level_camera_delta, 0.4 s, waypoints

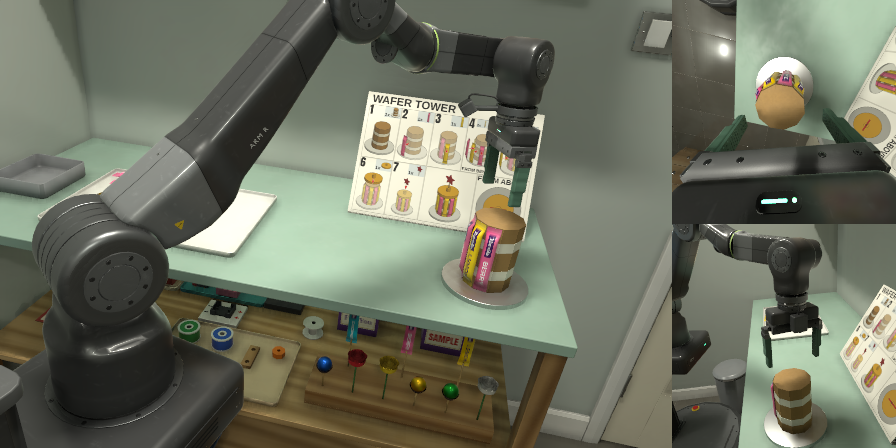R 336 356 882, 4 100 -6, -11 6 99, 110. Base. Camera 561, 4 46 89, 100 -9 0

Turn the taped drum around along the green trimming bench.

R511516490506491505500
